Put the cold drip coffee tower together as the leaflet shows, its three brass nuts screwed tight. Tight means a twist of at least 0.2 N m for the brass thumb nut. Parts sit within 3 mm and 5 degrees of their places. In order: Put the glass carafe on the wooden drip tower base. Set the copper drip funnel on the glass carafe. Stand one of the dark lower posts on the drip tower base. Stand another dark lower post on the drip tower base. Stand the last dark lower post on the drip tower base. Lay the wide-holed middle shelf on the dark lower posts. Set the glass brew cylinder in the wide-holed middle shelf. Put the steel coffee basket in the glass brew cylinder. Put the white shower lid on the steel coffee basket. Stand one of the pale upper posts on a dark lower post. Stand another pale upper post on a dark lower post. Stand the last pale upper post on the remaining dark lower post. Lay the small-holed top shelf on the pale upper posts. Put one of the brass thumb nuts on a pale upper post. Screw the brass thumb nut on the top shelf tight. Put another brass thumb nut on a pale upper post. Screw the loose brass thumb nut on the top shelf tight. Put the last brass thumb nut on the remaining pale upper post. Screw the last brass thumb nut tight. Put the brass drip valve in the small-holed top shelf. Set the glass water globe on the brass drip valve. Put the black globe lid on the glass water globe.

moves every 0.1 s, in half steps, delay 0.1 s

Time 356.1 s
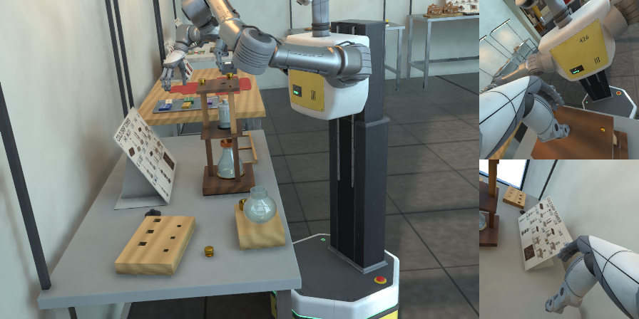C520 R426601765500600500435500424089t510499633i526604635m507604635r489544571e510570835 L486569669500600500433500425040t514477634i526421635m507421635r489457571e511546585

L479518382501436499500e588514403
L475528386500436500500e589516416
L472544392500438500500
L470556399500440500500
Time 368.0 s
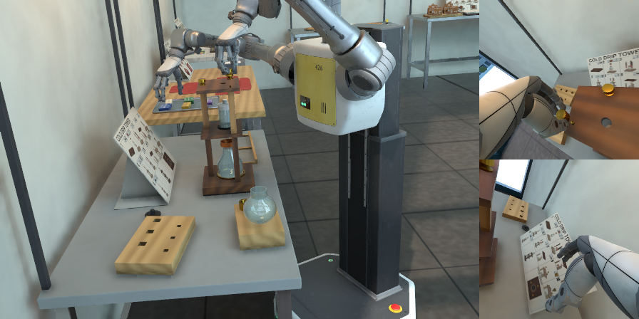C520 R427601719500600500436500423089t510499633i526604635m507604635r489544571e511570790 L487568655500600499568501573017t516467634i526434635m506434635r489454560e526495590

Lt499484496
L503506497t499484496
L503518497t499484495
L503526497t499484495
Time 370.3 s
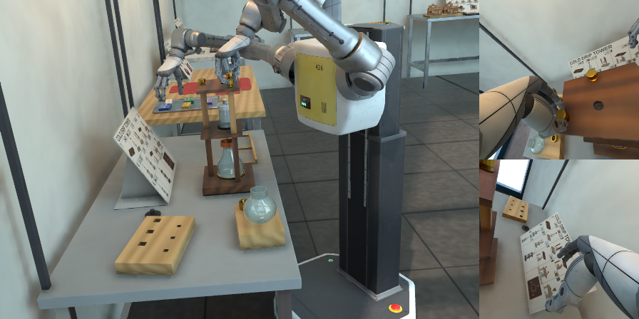C520 R427601719500600500436500423089t510499633i526604635m507604635r489544571e511570790 L487577655500600500591500542017t516468634i525434635m507434635r489454560e521502580

L503504497503610500500t497486496
L504506499501610499500t497486496
L503506497501612499500t497486496
L503506497501612499500t497487496
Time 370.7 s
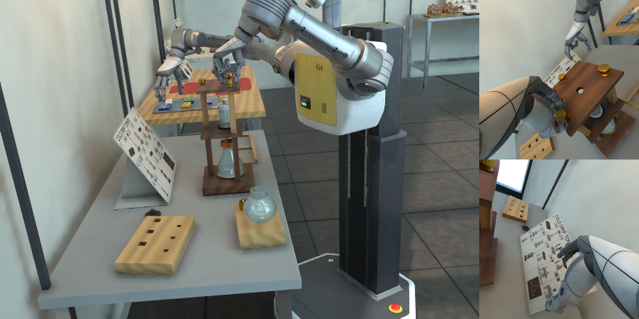C520 R427601719500600500436500423089t510499633i526604635m507604635r489544571e511570790 L487577655500600499593500464017t516468634i526434635m506434635r489454560e518516556

L503506497503608500500t497487496
L501506499503606500500t497486496
L501504499501606499500t497486496
L501504499501606499500t497487496
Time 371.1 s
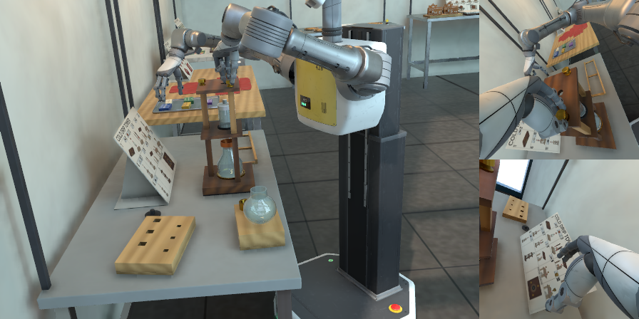C520 R427601719500600500436500423089t510499633i526604635m507604635r489544571e511570790 L487578655499600499538500408017t516468634i526434635m506435635r489454560e516531545

L501506499501610499500t497486496
L503504500499612499500t497487496
L503504500499612499500t497487496
L504504502499606499500t497486496e458534598
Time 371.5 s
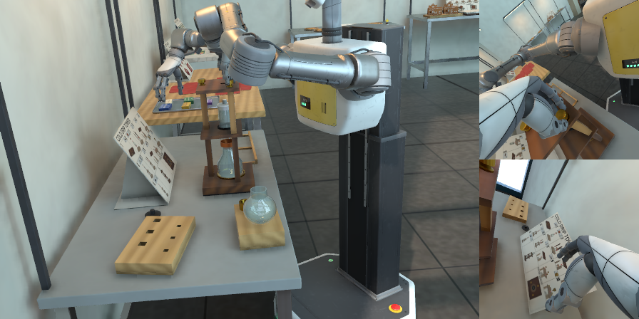C520 R427601719500600500436500423089t510499633i526604635m507604635r489544571e511570790 L487578654499600500460500408017t516468634i526434635m506434635r489454560e505548554

L503504500499594499500t497486496e471508591
L503504500497572500500t497486496e487480568
L504504499497538500500t497487496
Lt496487496
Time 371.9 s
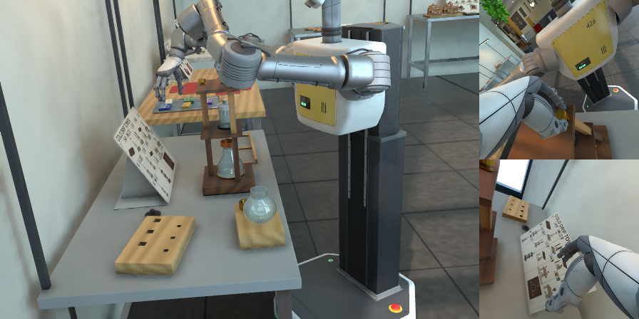C520 R427601719500600500436500423089t510499633i526604635m507604635r489544571e511570790 L487578655500600501412500453017t516467634i526434635m506434635r489454560e499550571

L503504497500502500500t496487496m501504498
L501504499t496486496
Lt496486496
L503502500499492501500t498492498i499504498m500503499
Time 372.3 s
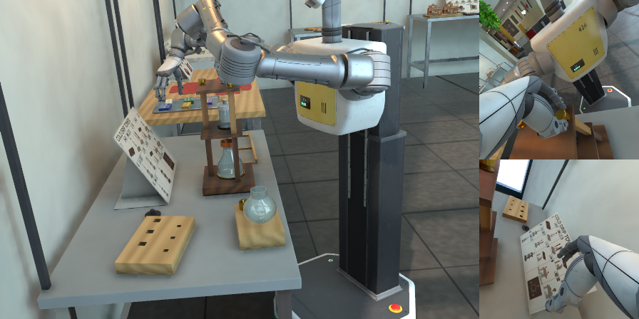C520 R427601719500600500436500423089t510499633i526604635m507604635r489544571e511570790 L487578655500600501409500458017t516468634i526434635m507434635r489454560e499549572

L504500499499470501500t500499500i500501500m499501500
L503498497500442500500t500501500i500499500m499500500e519486444
L502498496500412500500m500499500
L503498497500390500500t500501500i500499500e546454406
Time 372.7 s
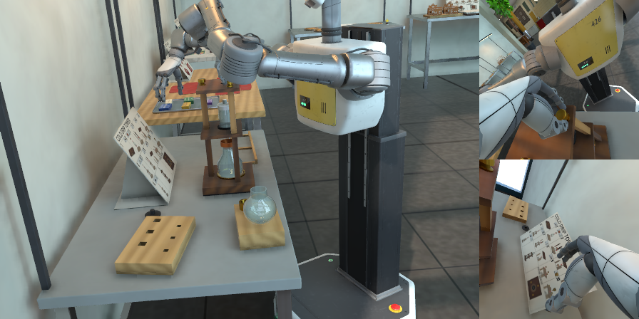C520 R427601719500600500436500423089t510499633i526604635m507604635r489544571e511570790 L487578655500600500421499439019t515469634i526433636m507433635r489454560e501547566

L503498497503382500500i500499500m500499500
L504498499504386502500t500503500i499497500m500497500e569414427
L504498499503392503500i499497500m500497500
L504496499503396503500t500501500
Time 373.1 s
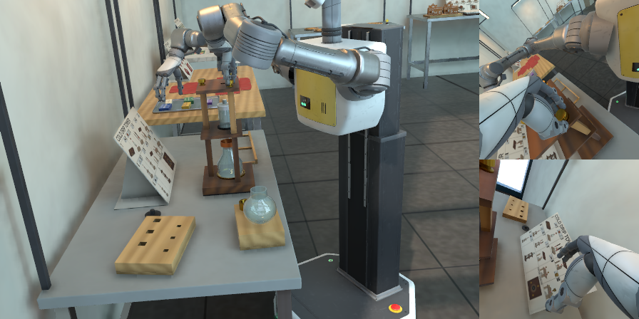C520 R427601719500600500436500423089t510499633i526604635m507604635r489544571e511570790 L487578654500600498492498400023t515470634i526431636m507431635r489454560e512533549

L506496500504400502500t500499500
L507498499503402503500t500499500i500498500m500498500r500502505
L504498499501400501500
L503498500501392501500t500501500r500500507
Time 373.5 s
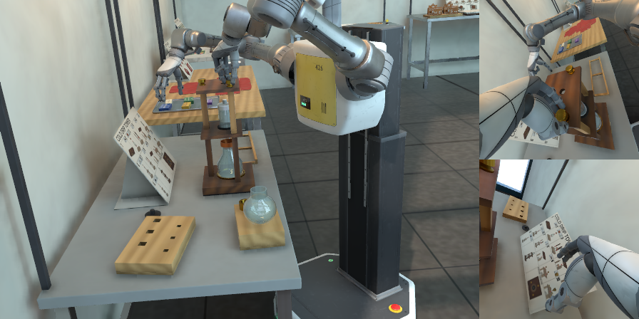C520 R427601719500600500436500423089t510499633i526604635m507604635r489544571e511570790 L487578655501600499562499422026t515471634i525428636m507429635r489454561e526511550

L503498500500384503500r500501506
L503498500498382504500r500501506e519428625
L503498500498384504500
L503496500499382501500e524448645
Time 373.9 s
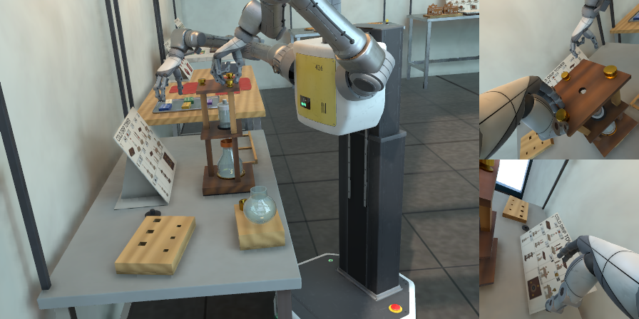C520 R427601719500600500436500423089t510499633i526604635m507604635r489544571e511570790 L487578654501600501600499494028t515472634i525427636m507427635r489456569e530496569

L504498499497382500500
L504498499496384501500
L504498499496398501500
L504498499497422500500
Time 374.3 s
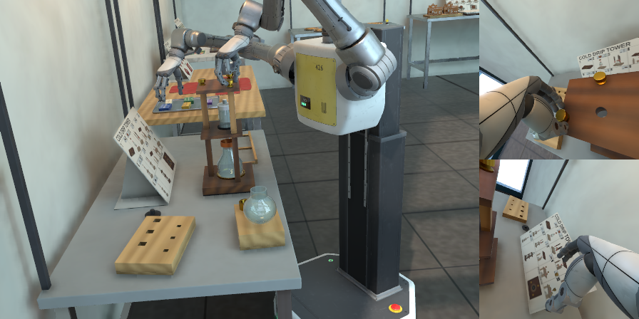C520 R427601719500600500436500423089t510499633i526604635m507604635r489544571e510570790 L487578654500600501569499572028t515472634i525427636m507427635r489456571e534489597

L504498499497452500500
L504498499497480500500
hold
L504498499500500500500
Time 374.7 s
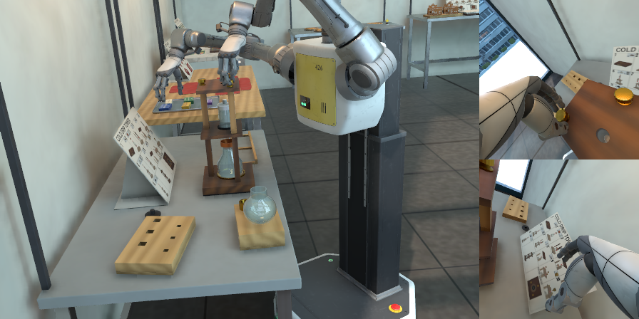C520 R427601719500600500436500423089t510499633i526604635m507604635r489544571e510570790 L487577655500600500536500593028t515472634i525427636m507427635r489456571e534489607

Li500502499
L503500500500494500500t500497500i500505499m500503500
L503500500500482500500t501496500i500505500m500504500
L503498500500482500500m500504500
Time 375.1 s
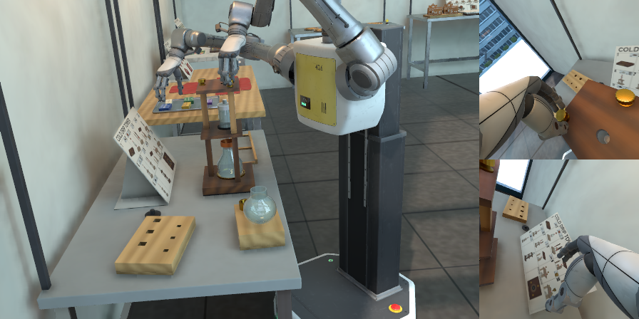C520 R427601719500600500436500423089t510499633i526604635m507604635r489544571e511570790 L487578655500600500533500594025t515471634i525430635m507429635r489456571e534490608

Lt501497500i500504500m500505500
L503498497t500501500i500501500m500504500
Lm500505500
L503500497500504500500t500495499i500502499m500501499
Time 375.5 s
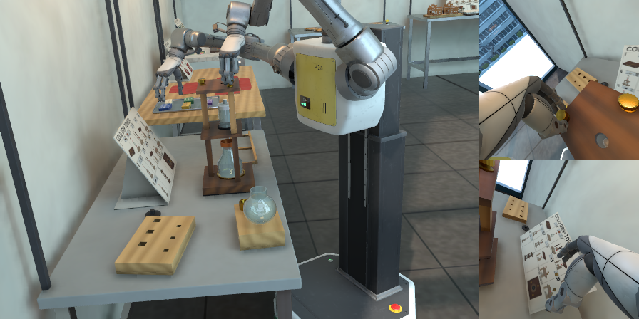C520 R427601719500600500436500423089t510499633i526604635m507604635r489544571e511570790 L487577655500600500527500596021t515470634i526433636m507433635r489456571e534490609

L503504500500510500500t501489498i499505499m500502499r500500497
L503506500500530500500t501490498i499504499m500501499
L504504499501558501500t500493498r500500497e502492462
L503502497501582501500t500493498r500500497
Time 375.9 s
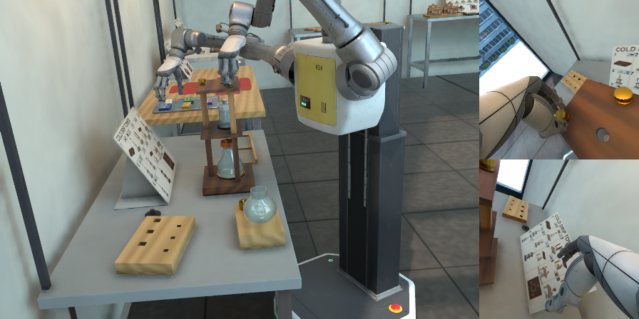C520 R427601719500600500436500423089t510499633i526604635m507604635r489544571e511570790 L487578655500600500542500591019t516468634i525433635m507433635r489456569e534490607

L503502497500600500500t501491498i500505499m500503499r500500497
L503504497500610500500t501489497i500506498m499504498r500500497
L504504499503614500500t501488497i499506498r500499497
L504502499503614500500t501487497i499507498m500505498r500499497e477544368
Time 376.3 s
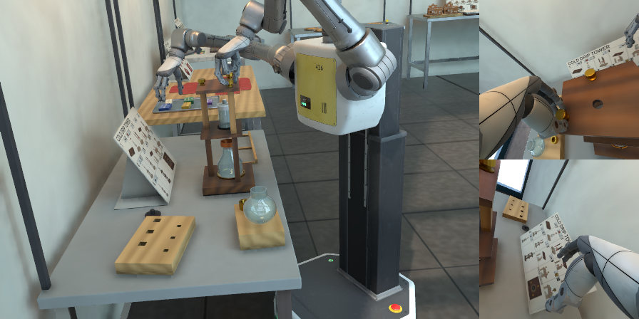C520 R427601719500600500436500423089t510499633i526604635m507604635r489544571e510570790 L487578655500600499593500537018t516468634i526434635m507434635r489456565e533490588

L503502497501614499500t501487497r500499497
L504502499501614499500t501487497
L503502497503612500500t501487497r500499498e482574393
L503504497503608500500t501487497
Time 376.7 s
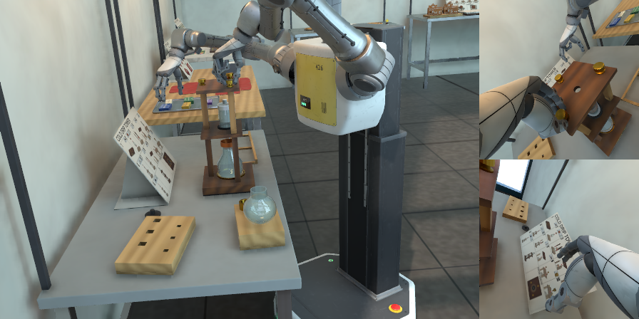C520 R427601719500600500436500423089t510499633i526604635m507604635r489544571e511570790 L487578655500600499590499456017t516467634i526434635m507433635r489455562e528501561

L503504497503602500500t501487497r500499499
L503502500503598500500t501487497r500499499e453594453
L501502501501598499500t501488496e422644467
L501504499501602499500t501488496
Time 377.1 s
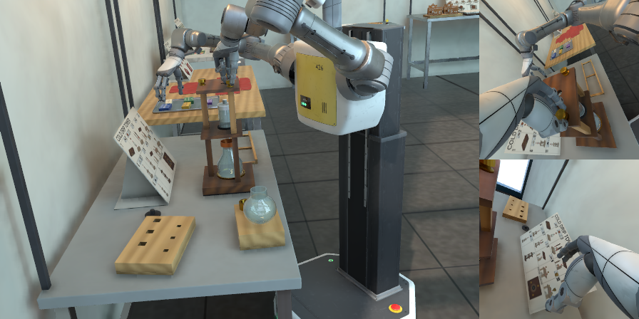C520 R427601719500600500436500423089t510499633i526604635m507604635r489544571e511570790 L487578655499600499535500406017t516467634i526434635m507433635r489454560e523516548

L500504497501606499500t501488496
L503502500500612497500t501488497
L504502502499614499500t501488497
L504504502499612499500t501488497
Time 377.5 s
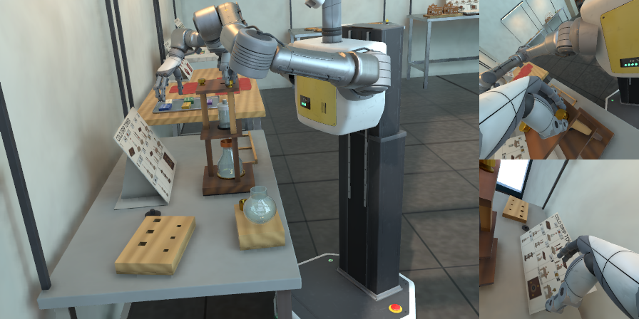C520 R427601719500600500436500423089t510499633i526604635m507604635r489544571e511570790 L487578654499600500458500409017t516467634i526434635m507433635r489453560e508542552

L504502502499600499500t501488497e462518599
L504502499499582499500t501488497
L504502499497550500500t501488497
Lt501488497
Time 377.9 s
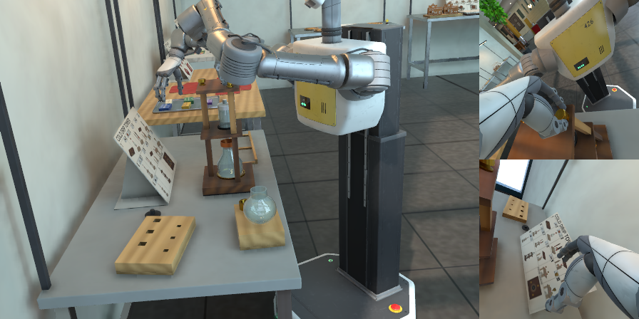C520 R427601719500600500436500423089t510499633i526604635m507604635r489544571e511570790 L487578655500600501411500455017t516467634i526434635m507433635r489453560e500549569

Lt501487497m500504499
Lt501487497
L503502500500496500500t500491498i498506498m500503499
L503500500500478500500t500497499i499502499m500501499e505492485
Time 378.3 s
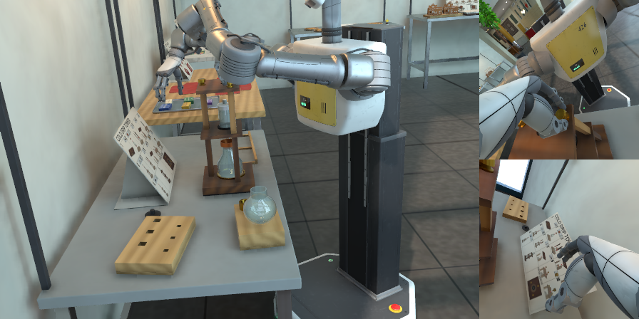C520 R427601719500600500436500423089t510499633i526604635m507604635r489544571e511570790 L487578655500600500409500458017t516467634i526434635m507433635r489453560e499549572

L503496497500454500500t500501500i500499500m500500499
L503496497500424500500e524478433
L503498497500402500500t500501500i500499500m500499500
L506498497501392501500e550446414
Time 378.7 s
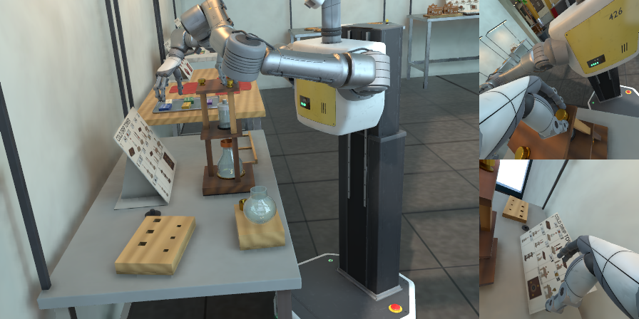C520 R427601719500600500436500423089t510499633i526604635m507604635r489544571e511570790 L487578655500600499435499424021t515469634i526432636m507432634r489453560e502546563

L504498499503388500500t500503500i500497500m500497500
L504496499504392502500i500497500m500497500e571402444
L504496499504394502500t500502500
L506498500503400503500i500498500r500501503e581368504
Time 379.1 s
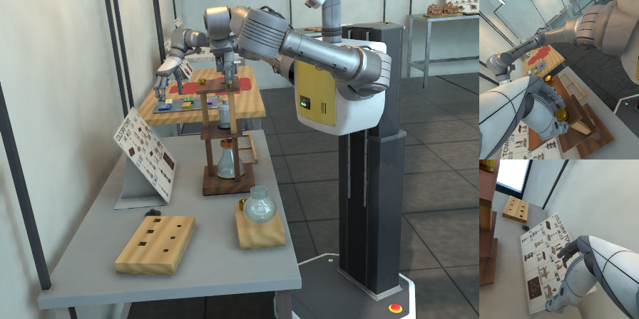C520 R427601719500600500436500423089t510499633i526604635m507604635r489544571e511570790 L487578654500600499510499401026t515471634i526429636m507429635r489453560e514530548

L506498500503406503500i500498500m500499500r500502506
L504498499501406501500r500503507
L504498499501400501500r500502507
L504498499501396501500i499500500m500499501r500501505e522436578
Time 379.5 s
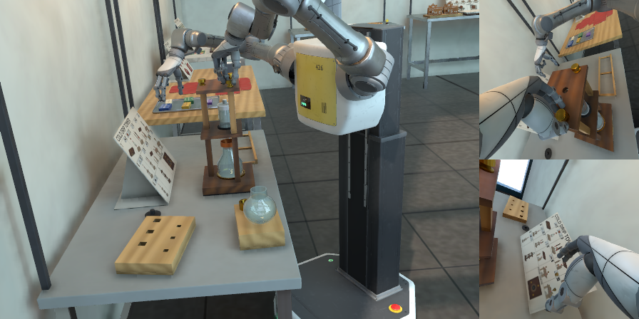C520 R427601719500600500436500423089t510499633i526604635m507604635r489544571e511570790 L487578654501600499573499432028t515472634i526427636m507427635r489456566e528506552

L503498500500392503500r500500504
L503498500500390503500e522436622
L504498502498390504500
L503498500497400503500
